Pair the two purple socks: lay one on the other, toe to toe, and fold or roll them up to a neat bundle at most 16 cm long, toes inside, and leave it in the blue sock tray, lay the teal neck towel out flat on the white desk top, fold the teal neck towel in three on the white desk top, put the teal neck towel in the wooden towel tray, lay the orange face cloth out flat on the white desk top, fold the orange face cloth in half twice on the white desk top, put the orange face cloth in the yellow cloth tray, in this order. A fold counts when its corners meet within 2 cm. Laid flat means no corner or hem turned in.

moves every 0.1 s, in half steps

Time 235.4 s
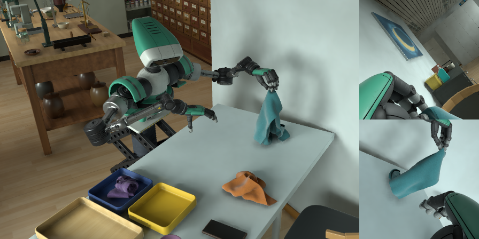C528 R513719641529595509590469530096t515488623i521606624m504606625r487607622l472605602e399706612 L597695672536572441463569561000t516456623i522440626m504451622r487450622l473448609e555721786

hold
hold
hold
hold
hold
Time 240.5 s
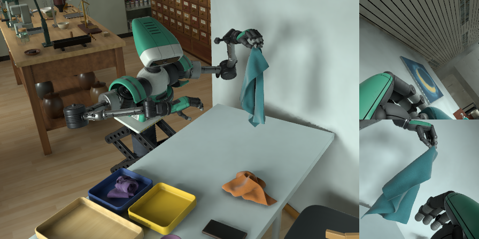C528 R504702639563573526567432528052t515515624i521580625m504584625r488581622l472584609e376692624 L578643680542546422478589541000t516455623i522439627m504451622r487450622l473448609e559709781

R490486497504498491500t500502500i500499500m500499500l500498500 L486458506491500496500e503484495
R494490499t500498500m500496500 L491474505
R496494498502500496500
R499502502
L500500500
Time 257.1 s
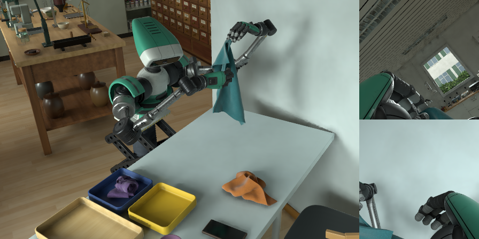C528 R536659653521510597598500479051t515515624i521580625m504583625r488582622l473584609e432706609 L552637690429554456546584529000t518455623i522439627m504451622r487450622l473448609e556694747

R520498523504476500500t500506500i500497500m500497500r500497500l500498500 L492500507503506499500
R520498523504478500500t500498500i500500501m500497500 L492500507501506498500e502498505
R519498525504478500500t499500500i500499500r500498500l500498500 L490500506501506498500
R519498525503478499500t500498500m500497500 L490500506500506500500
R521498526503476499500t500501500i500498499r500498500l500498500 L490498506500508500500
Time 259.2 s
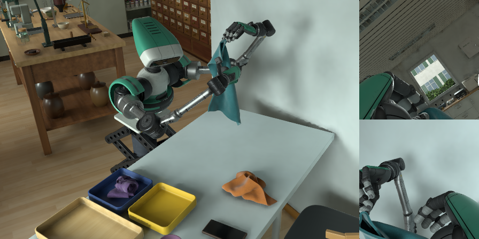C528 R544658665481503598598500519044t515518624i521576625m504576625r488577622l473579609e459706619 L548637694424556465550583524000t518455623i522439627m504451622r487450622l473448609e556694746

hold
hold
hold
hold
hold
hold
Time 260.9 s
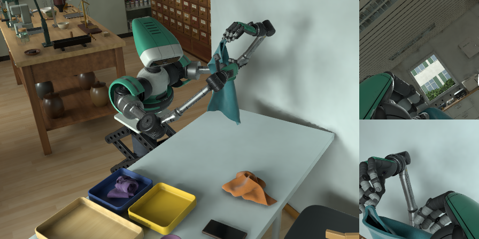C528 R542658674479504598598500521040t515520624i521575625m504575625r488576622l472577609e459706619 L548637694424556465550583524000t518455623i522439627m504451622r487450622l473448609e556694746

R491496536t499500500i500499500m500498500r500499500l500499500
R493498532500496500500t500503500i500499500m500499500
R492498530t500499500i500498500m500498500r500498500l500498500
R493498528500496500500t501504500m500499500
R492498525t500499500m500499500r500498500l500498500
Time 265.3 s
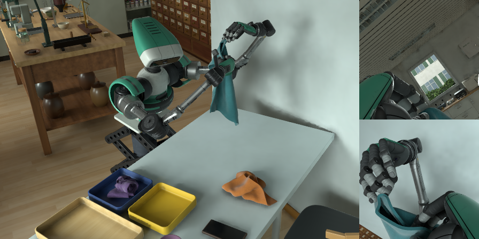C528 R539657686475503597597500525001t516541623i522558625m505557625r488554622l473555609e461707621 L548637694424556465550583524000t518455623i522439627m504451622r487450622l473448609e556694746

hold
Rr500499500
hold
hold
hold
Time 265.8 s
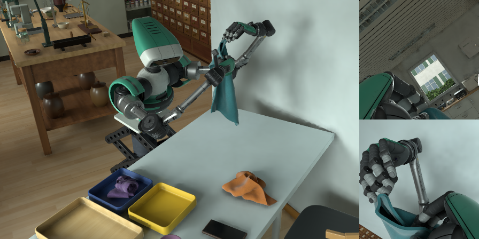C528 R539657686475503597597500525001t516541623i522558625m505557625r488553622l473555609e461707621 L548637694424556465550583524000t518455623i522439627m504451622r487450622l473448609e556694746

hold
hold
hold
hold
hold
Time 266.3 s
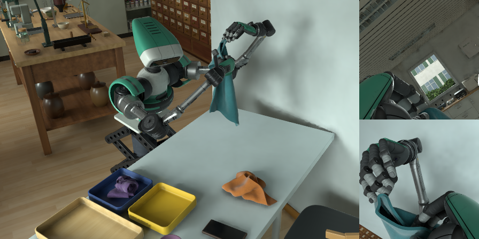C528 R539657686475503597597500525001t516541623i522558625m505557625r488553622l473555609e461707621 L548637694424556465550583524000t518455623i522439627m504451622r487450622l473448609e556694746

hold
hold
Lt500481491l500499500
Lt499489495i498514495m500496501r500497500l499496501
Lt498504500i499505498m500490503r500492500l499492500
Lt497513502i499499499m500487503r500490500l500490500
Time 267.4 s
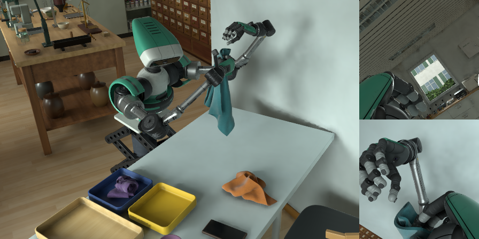C528 R539657686475503597597500525001t516541623i521558625m505557625r488553622l473555609e461707621 L548637694424556465550583524019t515471624i521437625m503436625r487437622l473436609e556694746

L501498503499498497500t500503500i500495500m501497500r500495500l500494500
L506496505499496497500t500503500i500497500r500496500l500496500
L511496510498494499500t500506500i500494500m500494500r500493500l500493500
R498498499 L515496516500494500500t500503500i500498500m500497500r500497500l500497500
R497494496497500496500 L523500527501488498500t500507500i500493500m500493500r500493500l500493500
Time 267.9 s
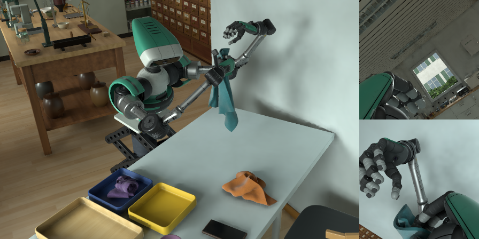C528 R539657686475503597597500525001t516541623i521558625m505557625r488553622l473555609e461707621 L550637695426556462550583525030t515476624i521431625m504430625r487430622l473428609e557694747

R498488490495502493500 L533504538502482496500t500502500i500498500m500498500r500498500l500498500
R497480483487506489500 L544512552503474495500t500507500i500493500m500493500r500493500l500493500
R494474475484508488500 L549516559503470493500t500502500i500498500m500498500r500498500l500498500
R493472472483508485500 L545520558505470494500t501507500i500493500m500494500r500494500l500494500
R493474472483508485500e486466491 L535522548505474494500
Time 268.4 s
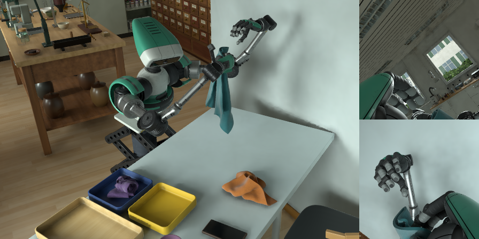C528 R539653681480515597597494521001t516541623i521559625m505557625r488553622l473555609e460703620 L561640707438560449547580538042t515481624i521425625m504424625r487424622l473422609e560697760

R494478475483510485500t502520491 L525526535504478495500
R493478477483510485500 L518526527504482495500t500502500
R494480481482510487500 L513532524504484497500
R495476482480512486500i499486495 L510534525504486497500e501532545
R495476482481514484500 L509538522502488496500
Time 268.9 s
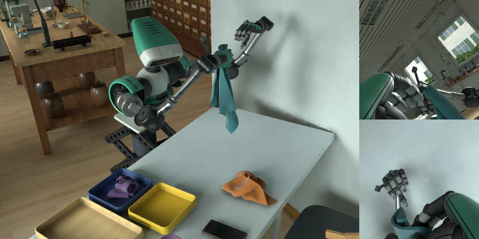C528 R538648675491532594598485515001t516542623i521559625m505557625r488553622l473555609e457695618 L566648714449564442542577548050t515486624i521421625m504421625r487421622l473419609e560704771

R496478480481514484500l500499500 L510540520502488496500
R494478479481514484500 L509542518503488499500
R494478481480516486500m500494498 L507546517503488499500
R494478484480516486500 L506548516503490499500
R496478485480516486500 L505550513504490497500
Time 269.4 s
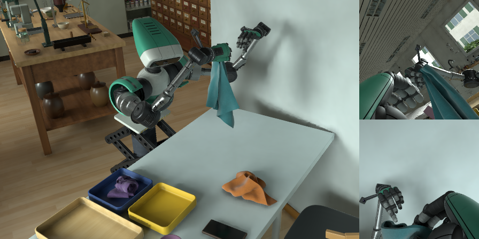C528 R538644670508548588596474505001t516542623i522559625m505557625r488553622l473554609e453690616 L568659718456566438538576553050t515486624i521421625m504421625r487421622l473419609e558713780

R497480483480518486500t502521491 L505550513504490497500
R495480482478520485500 L505550513503492499500
R494480484478518485500e472474493 L505550513503492499500e480532537
R494480486480518486500m500493497 L503548512501492498500
R495480487479518488500i498485495r500499500 L503546512501492498500
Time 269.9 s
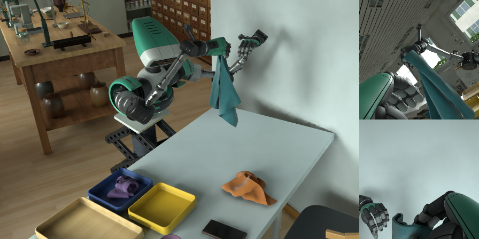C528 R538639666527560575592462496001t517542623i522559626m504557625r488553622l473554609e447684615 L570672721462567436535574558050t515486624i521421625m504421625r487421622l473419609e554722789

R496482489479520488500 L504548511503492499500
R498484490479520488500l500499500 L503544508503492499500
R496484489478520490500i500484494m500493497 L502542505503490499500
R496482489480518490500t502521490i500484494 L499542506503492499500
R497484492480518490500 L499540506503492499500
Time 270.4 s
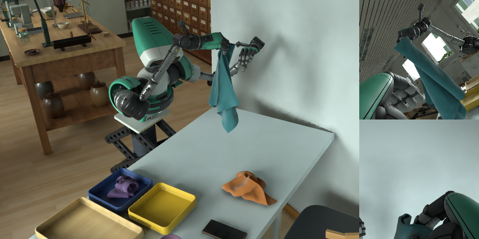C528 R538636662545568557587452489001t516542623i522559626m504557625r488552622l472554609e443678615 L571683723468569435531573561050t515486624i521421625m504421625r487421622l473419609e549730795

R497486492480518490500 L499538506501492498500
R498486490480520490500 L498538504500492500500
R496486489482520491500 L498538504502492501500
R498486490482520491500 L498538504503492499500
R497486492480520490500 L500538504501492498500
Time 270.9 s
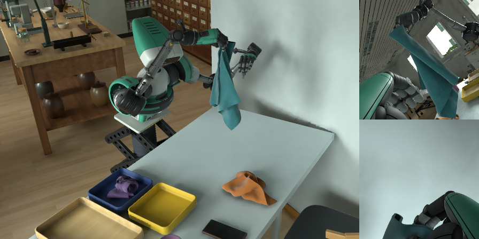C528 R538633659558572537581443484001t516542623i522559626m504557625r488552622l472553609e439674615 L571693724473569433526572564050t515486624i521421625m504421625r487421622l473419609e543736799

R498486495480520490500 L500538504501492498500
R498488495482520491500 L500536504502492501500
R499486493482520491500 L498536504502492501500e474518516
R499488493481520493500 L498536504503492499500
R498488495481522493500 L497536505501492498500
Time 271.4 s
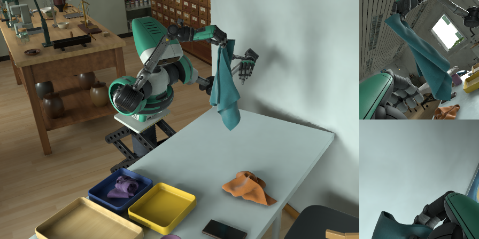C528 R538630656568572515573435481001t516542623i522559626m504557625r488552622l472553609e437669616 L571702725478570432522571567050t515486624i521421625m504421625r487421622l473419609e537742802

R499490497483522494500 L496536505500494500500
R500488496484522492500 L496536503500494500500
R501488494484520492500e493478510 L498536504502494501500
R500490496481520493500 L498536504503494499500
R500490496481522493500 L498534504501494498500
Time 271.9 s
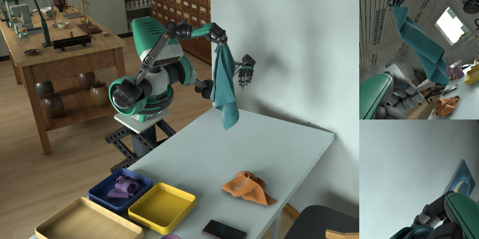C528 R538627654573568491565427478001t516542623i522559626m504557625r488552622l472553609e436664618 L571712726482571432518571568050t515486624i521421625m504421625r487421622l473419609e530748803

R501490498484522492500 L496532503500494500500
R501492498484522492500 L496534503502494501500
R501494498485520495500 L496532503500494500500
L499520502
R500496500496504498500
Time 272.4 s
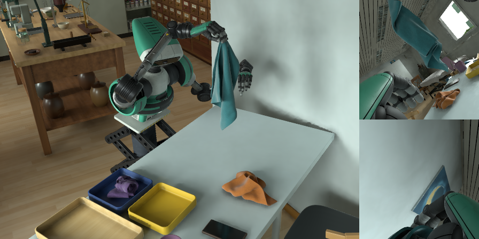C528 R539625652573562471558421477001t516542623i522559626m504557625r488552622l472553609e437661621 L570720726486571431515571569050t515486624i521421625m504421625r487421622l473419609e524753804

hold
hold
hold
R499500502
hold
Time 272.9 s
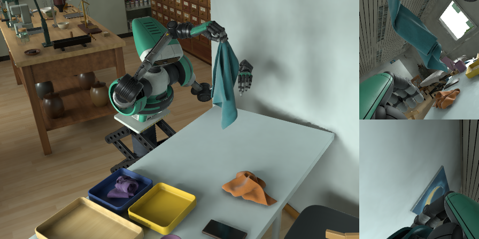C528 R539625652573561471557421478001t516542623i522559626m504557625r488552622l472553609e437661621 L570720726486571431515571569050t515486624i521421625m504421625r487421622l473419609e524753804

hold
hold
hold
hold
hold
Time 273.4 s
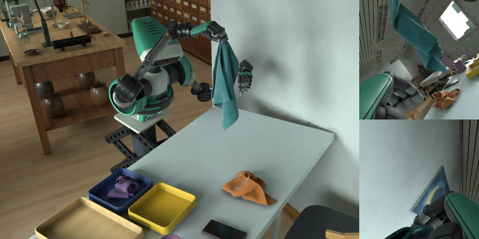C528 R539625652573562471557421478001t516542623i522559626m504557625r488552622l472553609e437661621 L570720726486571431515571569050t515486624i521421625m504421625r487421622l473419609e524753804

hold
hold
hold
hold
hold
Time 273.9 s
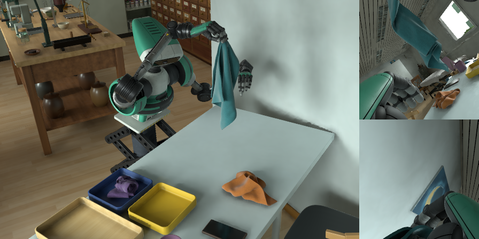C528 R539625652573562471557421478001t516542623i522559626m504557625r488552622l472553609e437661621 L570720726486571431515571569050t515486624i521421625m504421625r487421622l473419609e524753804

hold
R500496500500496500500 L501498489508502506500
R499494502500490500500 L503494479515504514500
R499494502500486500500 L504492473519504520500
R501494503500486500500 L502492472519502520500
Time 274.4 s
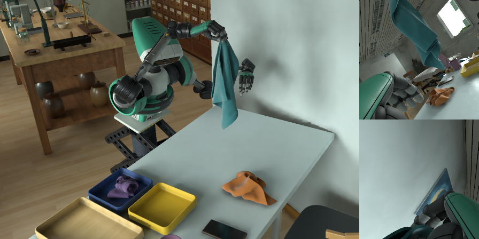C528 R539624653575562475559421481001t516542623i522559626m504557625r488552622l472553609e437662620 L570719723478575437511566575050t515486624i521421625m504421625r487421622l473419609e529748804

R501492503500488500500 L502492472516502521500
R499492502500488500500 L502492472516500521500
R499494502500486500500 L502494472515500523500
R499496502500486500500 L502494472514500522500
R499494502501488498500 L502494472513500524500
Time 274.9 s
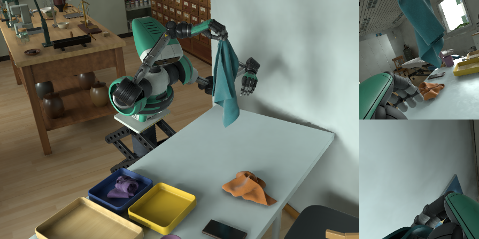C528 R539623654577562483561421487001t516542623i522559626m504557625r488552622l472553609e436664619 L570718717463577449500555583050t515486624i521421625m504421625r487421622l473419609e537741803

R501494503501488498500 L501494471513498524500
R501494503500488500500 L501496471513498524500
R501494503500488500500 L501496471511498523500
R499494502500488500500 L501496471510498525500
R499494502500488500500 L502494472509496527500
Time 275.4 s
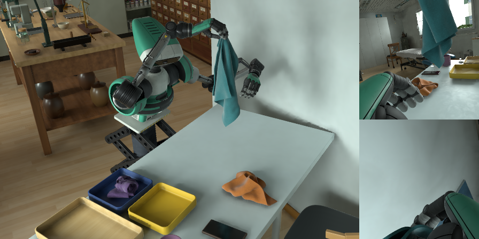C528 R539622654578561491561421493001t517542623i522559626m504557625r488552622l472553609e436666618 L570717711449574456490546588050t515486624i521421625m504421625r487421622l473419609e542738799

R499494502500488500500 L501494471509496527500
R499494502500488500500 L500496473507494526500
R499494502500490500500e496502498 L496498471507494526500
R499494502500490500500 L496498471507494528500
R499494502500490500500 L496496471505494527500
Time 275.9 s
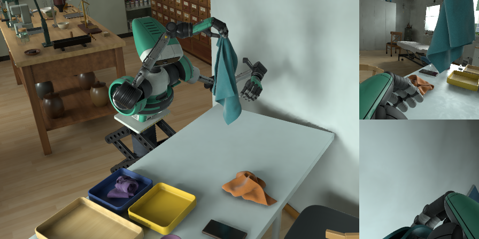C528 R540621655579562499562421499001t517542623i522559626m504557625r488552622l472553609e436667617 L569715703433562459476534591050t515486624i521421625m504421625r487421622l473419609e545737794

R499494502500488500500 L497498474505494527500
R501494503500490500500 L497498474504494529500
R501496503500490500500 L498496472502492528500
R501494503500490500500 L496496471502492528500
R499494502501490498500 L494498471502492528500e497504496
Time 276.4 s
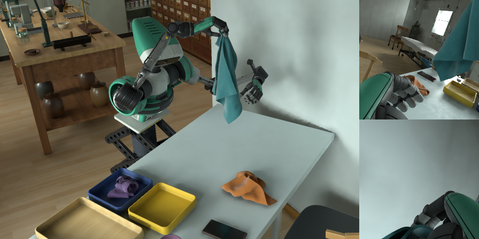C528 R540620656578562506562422505001t517542623i522559626m504557625r488552622l472553609e437668617 L568714696422545456463524590050t515486624i521421625m504421625r487421622l473419609e545739791

R498494504500490500500 L494498471500490527500
R498496504500490500500 L493498472500490527500
R501496503500490500500 L491500473500490527500
R501496503500490500500 L491500473499490529500
R499494502500490500500 L492500471498488528500
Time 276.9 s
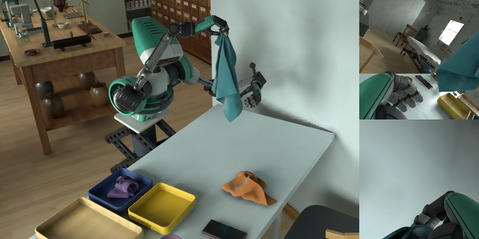C528 R540619657578562513561421510001t517542623i522559626m504557625r488552622l472553609e439670617 L566713688417526450452513587050t515486624i521421625m504421625r487421622l473419609e544741790

R499494502500492500500 L492500471496488527500
R499496502500492500500 L489500472497488525500
R499496502500492500500 L490498471497488525500
R499494502500492500500 L490498471497488525500
R499494502500492500500 L491498473495488524500
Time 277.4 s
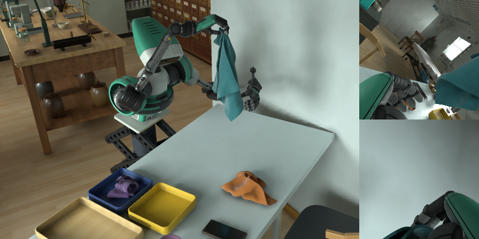C528 R540618657577562518560421514001t517542623i522559626m504557625r488552622l472553609e440670617 L564712681419508442442504582050t515486624i521421625m504421625r487421622l473419609e540746789

R499496502500494500500 L493498483497492516500
hold
hold
hold
hold
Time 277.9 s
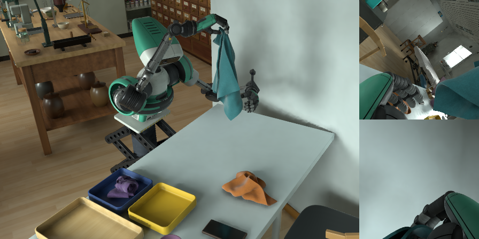C528 R540617657576562520560422516001t517542623i522559626m504557625r488552622l472553609e441671617 L563712678421500439439500579050t515486624i521421625m504421625r487421622l473419609e539747789

hold
hold
L512484490496504498500t500499500
L524468478495508496500t500498500i500502500m500502500r500501500l500501500
L528458469494510495500t500495500m500501500
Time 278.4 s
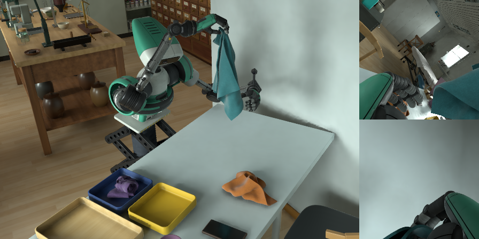C528 R540617658576562520560422516001t517542623i522559626m504557625r488552622l472553609e441671617 L566709677420499441441502580049t515485624i521421625m504421625r487421622l473419609e541746784

L526460470494508495500t500498500m500502500r500502500
L521460470494508495500t500497500i500502500l500501500
L518460471494508495500t500493499i500504500m500503500r500502500l500502500
L517460470493508497500t500499500i500501500m500501500
L514462471493508497500r500502500l500502500
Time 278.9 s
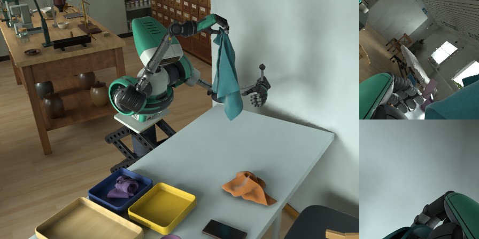C528 R540617657576562520560422516001t517542623i522559626m504557625r488552622l472553609e441671617 L571699669415500447447510585039t515479624i521425625m504424625r487423622l472421609e547740770

R500500500 L511464472493506497500i501500500m500501500
L509464473494506495500t500501500m500501500l500502500
L506464474495506497500i500501500l500501500
L504462473495506497500i500502500m500501500r500501500l500501500
L501464471495506497500t500496500
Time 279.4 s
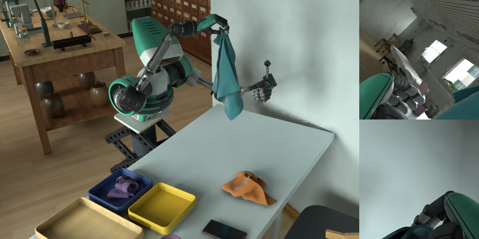C528 R540617657576562520560422516001t517542623i522559626m504557625r488552622l472553609e441671617 L573690662412499453453516587041t515481624i521425625m504425625r487424622l472423609e551734759

L499464470495506497500t500499500m500502500r500502500l500501500
L497466470494506499500t500497500i500502500m500501500
L495466469494506499500t500501500i500501500m500501500l500502500
L494468466494506499500l500501500
L492468467494506499500t499500500r500501500l500501500
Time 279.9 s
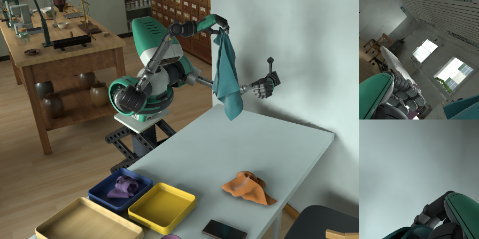C528 R540617657576562520560422516001t517542623i522559626m504557625r488552622l472553609e441671617 L573682655409498458459521589037t515479624i521427625m504427625r487426622l472424609e552726749

L490468466493506501500t500499500m500501500
L490468471493504501500t500499500
L494478481
hold
L500500500
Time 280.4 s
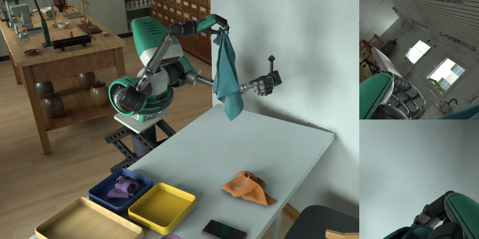C528 R540617657576562520560422516001t517542623i522559626m504557625r488552622l472553609e441671617 L571676649408496461461524589036t515479624i521427625m504427625r487427622l472425609e551721742

L500500500
hold
hold
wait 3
L486498487500510500500t500499500i500501500m500501500r500501500l500501500
L473494473500520500500t500497500i500502500l500502500
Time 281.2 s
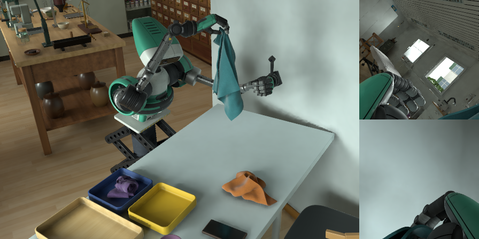C528 R540617658576562520560422516001t517542623i522559626m504557625r488552622l472553609e441671617 L570676648407496462463524590036t515479624i521427625m504428625r487427622l472425609e551720741

L465492467500524500500t500499500m500501500
L466494470500520500500t500496500i500502500m500501500r500501500l500502500
L469494476500516500500t500499500m500501500
L471496482500514500500t500496500i500502500r500502500
L473496487500512500500t500501500i500501500m500501500
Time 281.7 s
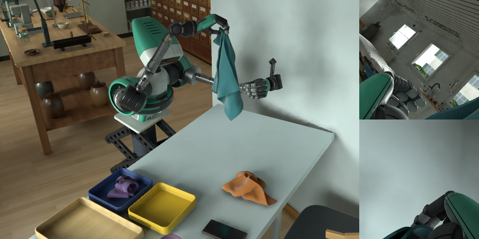C528 R540617657576562520560422516001t517542623i522559626m504557625r488552622l472553609e441671617 L561675642402496480479524595030t515475624i521431625m504429625r487429622l472427609e548712731

L474498490500510500500t500501500i499500500m499500500l500501500
L476498490501510498500t500501500m500501500
L479500492501508498500m500499500r500501500l500501500
L478500494500508500500t500495499i500502500m500501500r500505500l500505500
L479502497t500499500i501501500m500502500r500501500l500501500
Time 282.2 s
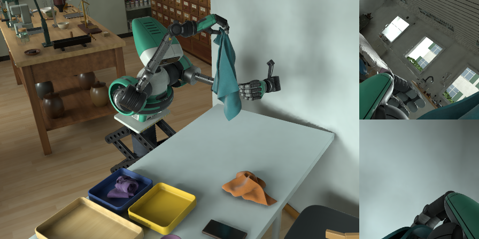C528 R540617657576562520560422516001t517542623i522559626m504557625r488552622l472553609e441671617 L556675640401496487487524596028t515474624i520431625m504430625r487433622l472430609e546709727

L481500502500504500500t500497500i501502500m500501500r500504500l500504500
L484500506t500502500i501500500m500501500r500498500l500498500
L488500506500502500500t500501500
hold
Li499500500
